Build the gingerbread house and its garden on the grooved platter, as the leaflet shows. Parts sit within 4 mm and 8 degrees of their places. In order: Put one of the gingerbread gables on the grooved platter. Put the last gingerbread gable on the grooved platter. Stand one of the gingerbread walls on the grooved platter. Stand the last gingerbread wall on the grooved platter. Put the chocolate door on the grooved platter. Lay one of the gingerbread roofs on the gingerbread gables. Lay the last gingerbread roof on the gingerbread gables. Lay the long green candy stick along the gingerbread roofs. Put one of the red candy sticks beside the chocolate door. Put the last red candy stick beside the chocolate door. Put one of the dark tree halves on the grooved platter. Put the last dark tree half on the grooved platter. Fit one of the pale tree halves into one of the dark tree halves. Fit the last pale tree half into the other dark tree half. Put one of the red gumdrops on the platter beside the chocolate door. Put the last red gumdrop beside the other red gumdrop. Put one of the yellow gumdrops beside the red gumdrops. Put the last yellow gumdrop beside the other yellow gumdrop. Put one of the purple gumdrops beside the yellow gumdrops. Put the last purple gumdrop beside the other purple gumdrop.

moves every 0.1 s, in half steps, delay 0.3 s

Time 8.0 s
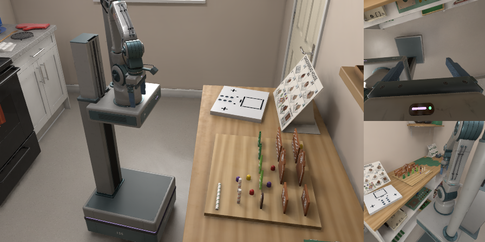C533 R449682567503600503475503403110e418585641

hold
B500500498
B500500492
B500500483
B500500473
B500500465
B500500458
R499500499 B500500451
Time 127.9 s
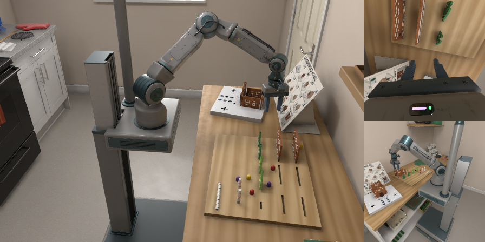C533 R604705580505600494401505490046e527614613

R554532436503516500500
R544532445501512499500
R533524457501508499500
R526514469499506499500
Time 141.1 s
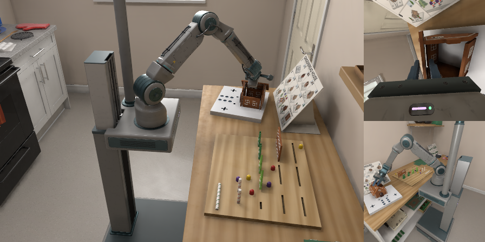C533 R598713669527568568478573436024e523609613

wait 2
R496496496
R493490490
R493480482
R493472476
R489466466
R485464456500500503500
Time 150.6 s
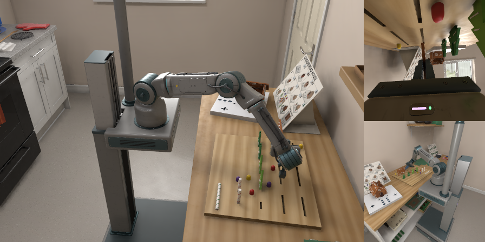C533 R605721540517544588402502518006e545645535

R497442500
R497440503500502500500
R497444508499506499500
R494458523496512496500
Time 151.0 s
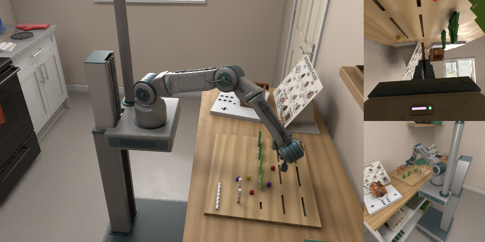C533 R605712540517544588402502518006e543639536

R493474535493516496500
R490486547490520496500e478432552
R488492548489522494500
R485494548489524494500
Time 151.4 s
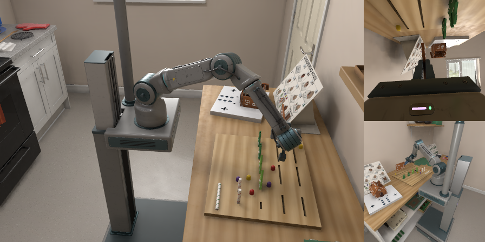C533 R604702543524546586403505524006e539628539

R484492544489524494500
R487494544490522493500
R488494545490522493500
R488496545489524494500
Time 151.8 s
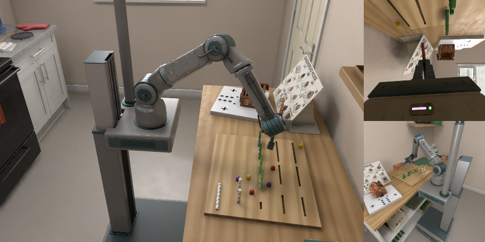C533 R602700553539551577409511539006e534614549

R484494544489524494500
R484496544489522494500
R484496544489522494500
R487496544489524494500
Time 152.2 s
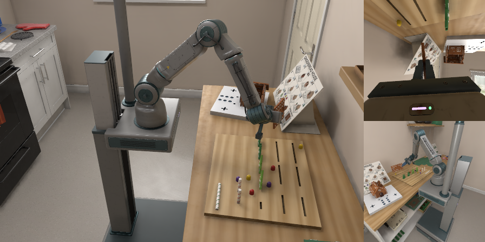C533 R599700562554554564417519553006e526602558

R487494544490524493500
R485494542490524493500
R484494541489524494500
R483494542489522494500
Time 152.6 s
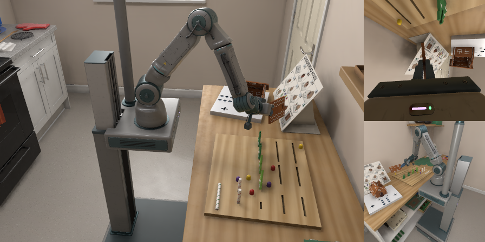C533 R596699571566556550429527565006e518594566

R483494542490522493500
R484496547490524493500
R484496547489524494500
R487496538492518494500
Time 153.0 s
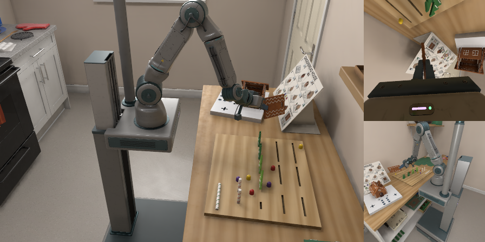C533 R593698579576556533441535573006e510588574

R491496525494514497500
R494498517497510497500
R493500518497510497500e488504556
R491502520496510499500e486514592
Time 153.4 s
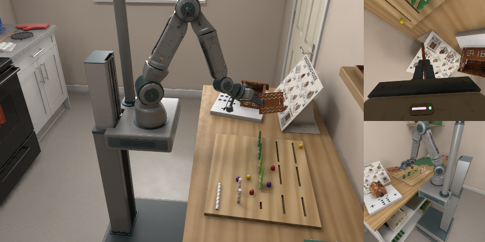C533 R590697588582555518454543578006e504586583

R494504523496510499500e483522617
R497500520496508496500e477532626
R497498520496508496500e473540624
R496494521496508496500e468542616
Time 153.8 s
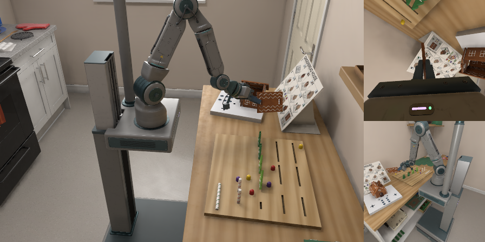C533 R588697591583555511460545580006e501586594

R497496520496508496500e466546609
R497500523494510497500e459560613
R493504535493514496500e432596645
R487502549492518494500e402628660
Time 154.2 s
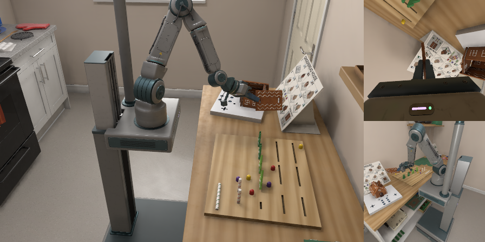C533 R587697595585553504466548581006e496593619

R485502559489520491500e384640644
R484502561489524491500e383628606
R484504561489524491500
R482502562489524491500
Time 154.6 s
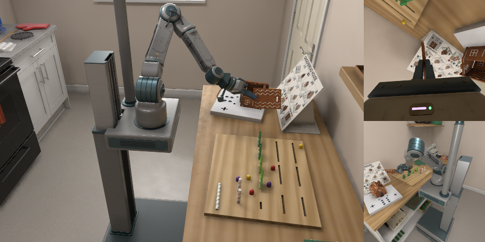C533 R585697603586551493476553581006e482611646

R481500561490524493500
R478500561489524494500
R478502561489524494500
R478502561487524493500e465516501
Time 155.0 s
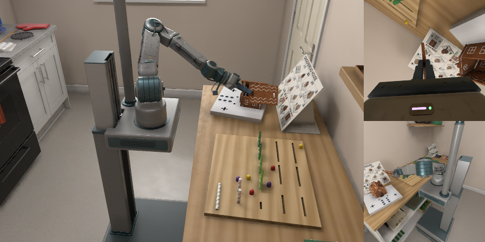C533 R582698616586544474493560579006e460633662

R478502563489524491500e484494496
R481498566489522491500
R484506566490522493500e521482496
R488514565490520496500e538484499
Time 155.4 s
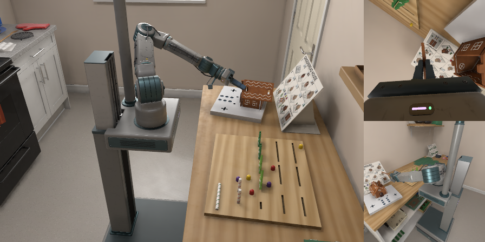C533 R577698628582537456509567574006e448639663

R494522559493516496500e545490500
R498528552496510499500e547498502
R505534545499506499500e545506503
R511534540499502499500e544510505
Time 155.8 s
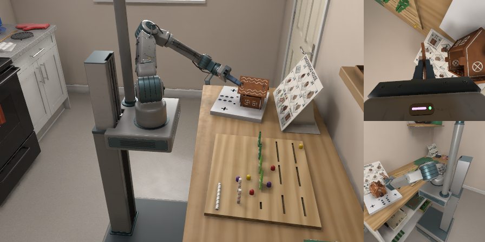C533 R574700642576530442523571567006e452636662

R511534534
R510532530e530518505
R508528523
R508520517e525508500
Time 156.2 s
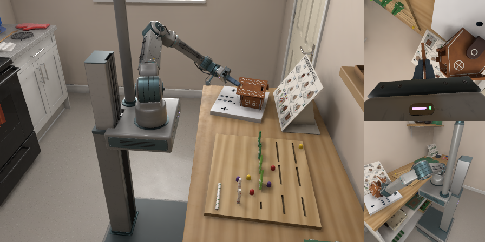C533 R575707651574528438527572564006e461636663

R506512511
R504506507
R503504503
hold
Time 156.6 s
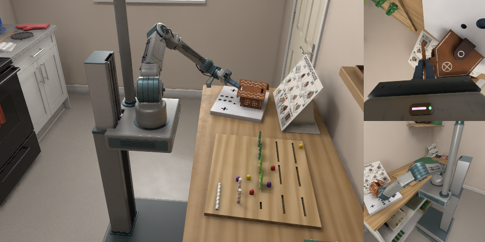C533 R576712656574528438526572564006e467640664

hold
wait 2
R501498499
R503498500497502500500
R504500501
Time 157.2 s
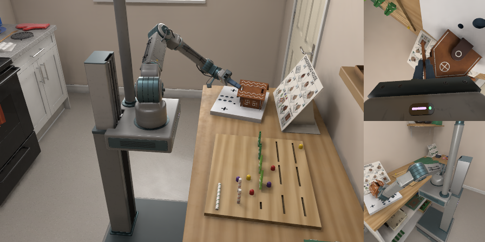C533 R577713657574528439526572565006e468640664

hold
R501500501
hold
R501500501
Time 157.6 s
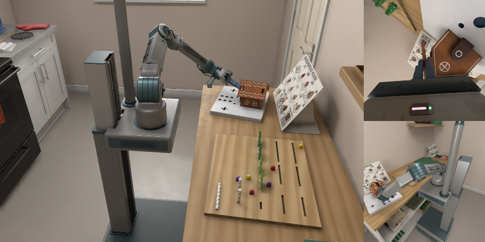C533 R577713657573528438527573563006e469641664

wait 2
R501502499
R501502501
R500502503
R500502503
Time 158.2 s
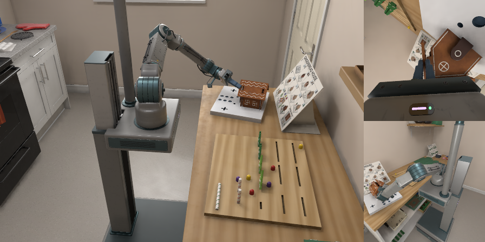C533 R578713658573528438527573563006e469641664

hold
R501502501
hold
R501500501
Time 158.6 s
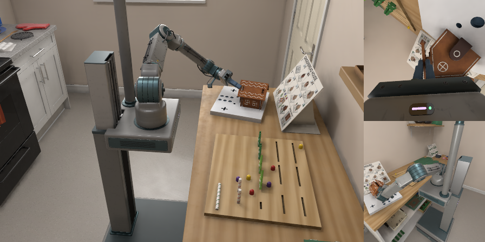C533 R578714658573528438527573563006e470642665

R501500501
R501502501
hold
R500502503
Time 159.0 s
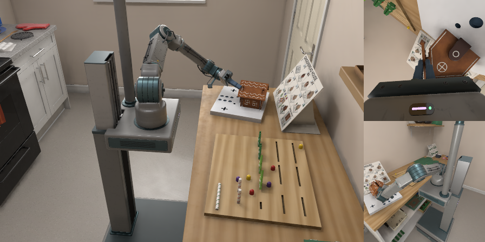C533 R578714658573528438527573563006e470642665

R500502503
R501504504
hold
R500502503
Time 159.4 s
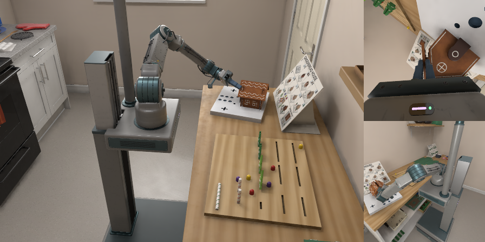C533 R578714659573528437527573563006e470643665

hold
R500502503
R500502503
R500502503
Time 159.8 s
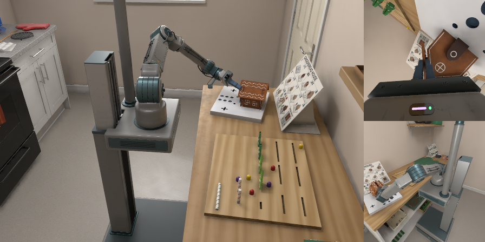C533 R578715659573528438527573563006e471643665

R500502503
R503502503
R503502503
R501502501
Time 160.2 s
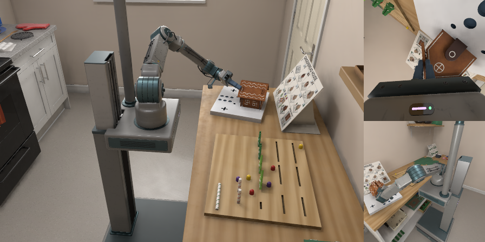C533 R578716660573528437527573563006e471644665

R500502503
hold
R500500500
hold
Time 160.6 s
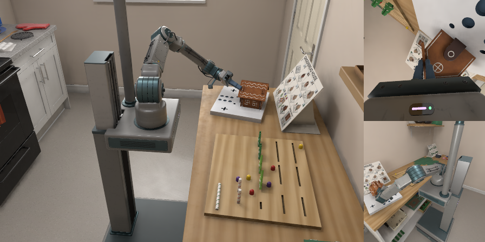C533 R579716660573528437527572564006e471644665

hold
hold
hold
hold
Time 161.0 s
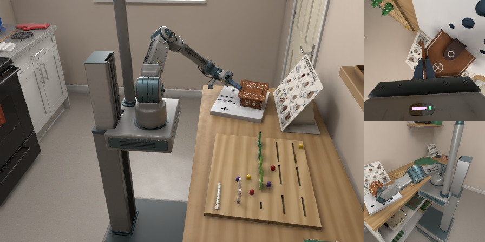C533 R579716660573528438527572564006e471644665

R500500500500500500514
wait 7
R496498504
R490496510
R481492515
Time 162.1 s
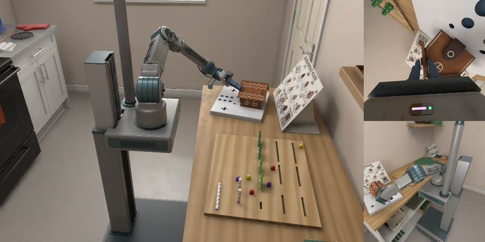C533 R578716660573528438527572564020e471644665

R474488517
R469484519
R464482515499498501500
R472478491497496503500
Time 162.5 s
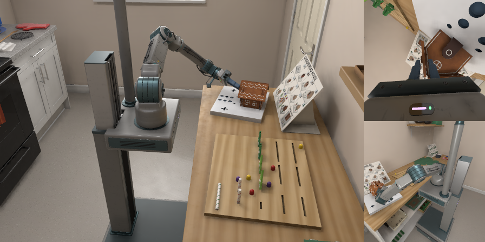C533 R576715663573528438527572564020e470644665

R483476460494494506500
R495470432493490507500e472454483
R501468415491488508500
R501468407490488510500
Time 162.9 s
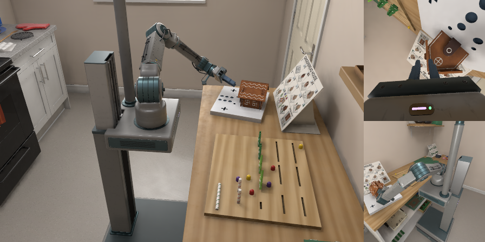C533 R570711663574528439525574563020e465639664

R501470404490488510500e478458480
R504474407490488510500
R505474411489486511500
R509478415486486511500e482488493
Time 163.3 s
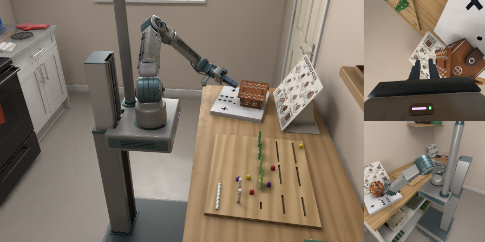C533 R570705646577529443515579560020e460629660

R511480417486484511500
R512484421486482511500
R514486425487482513500
R512490438487484513500e471578534
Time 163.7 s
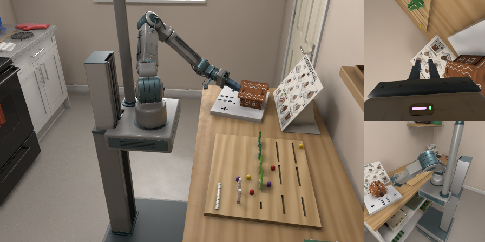C533 R572700627580530449502585553020e456624657

R508494448489490511500
R508498456490492510500
R513496456491488508500
R518496449487482513500
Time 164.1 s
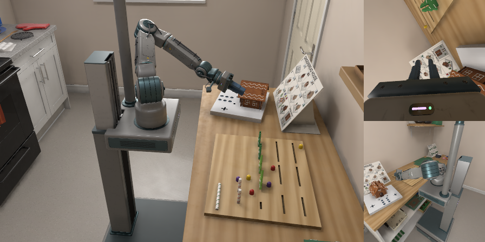C533 R574697613584532456489589544020e450634661

R519494439484478515500
R521494432483478517500
R521494430483478517500
R519494431481476515500e573444423
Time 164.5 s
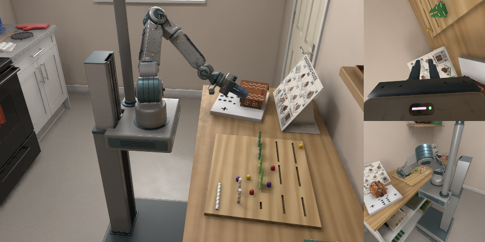C533 R577697603585536461478591535020e464617653

R519494428483476517500
R519496431484480515500
R518494438486482514500
R513496451487484513500
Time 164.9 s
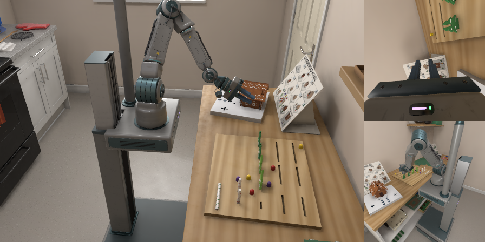C533 R581696589586541470463591518020e482602636

R510498459490486510500
R509500469491490508500e520492472
R507500476494492506500
R504500484496496504500
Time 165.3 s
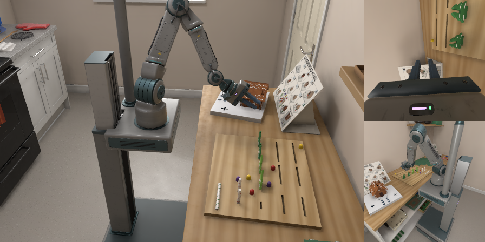C533 R585695577585546476453588504020e492594622

R502500490497498503500
hold
hold
hold
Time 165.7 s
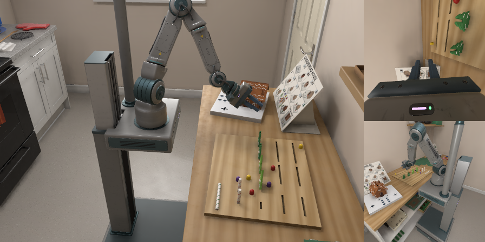C533 R586695572585549478450586498020e496593617

R500502497
R500504492499500501500
R500506486499502504500
R500510477497504506500
R499514470497506508500e514500483
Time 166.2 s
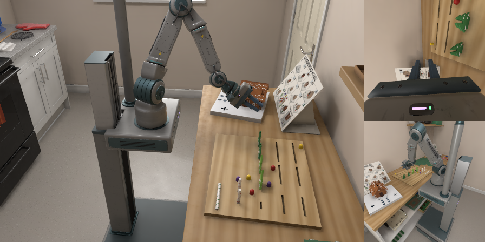C533 R586695572584549478449586497020e496593616

R499518462494506511500
R498520455494508514500e522496471
R496522450494508517500
R494524445496510518500e526496464
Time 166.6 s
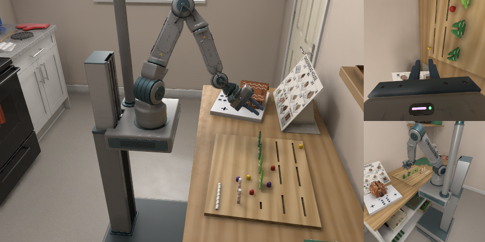C533 R586698567581552474445584497020e498593615

R491526439496510518500
R488528436496510521500e527498454
R482528433496508524500
R478526429498508524500e526496444
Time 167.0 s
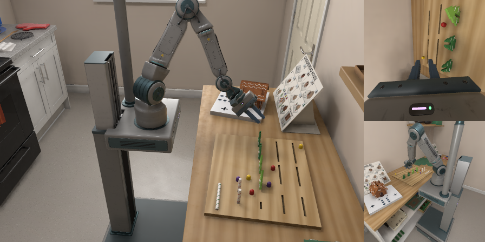C533 R585703556573560467435576498020e503593609

R475526426498510524500e525496442
R474526428500510525500
R468526428501508527500
R465522428504508527500
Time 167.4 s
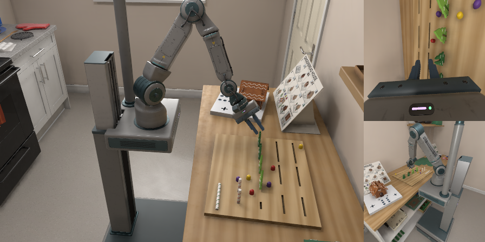C533 R582708542560570461424565500020e509593599

R463520427505508526500
R458516429508506526500
R455514432508504526500e497496425
R454510436510504524500
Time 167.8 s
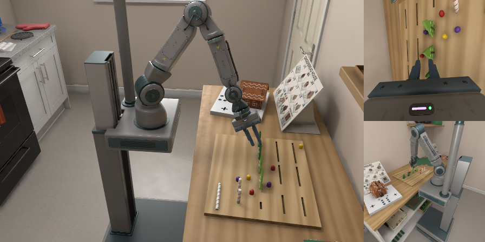C533 R575714527543580459413549506020e514592586

R454508442513504521500
R453502443514504520500
R450498443515502519500
R451496447514500517500
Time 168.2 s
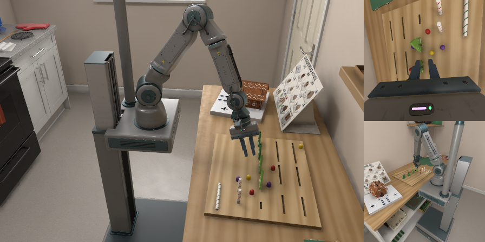C533 R566717513527589463406533511020e514592571

R452492451514500514500
R452490454515500513500
R452488457515500510500
R454488461514500509500
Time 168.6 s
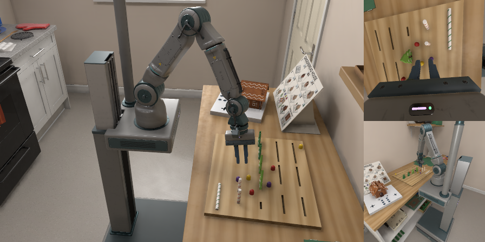C533 R556716501514595472403519515020e510591557

R457486467515500507500e471496459
R459484470514498506500
R461484471513498504500e469498466
R465484476511498503500
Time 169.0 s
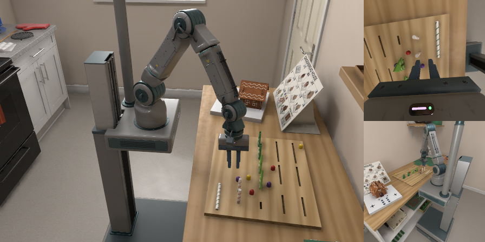C533 R546714493507598482402510516020e505590548

R468486478510500504500e473498476
R472486483508500503500
R476488484507498501500
R480490488506498500500
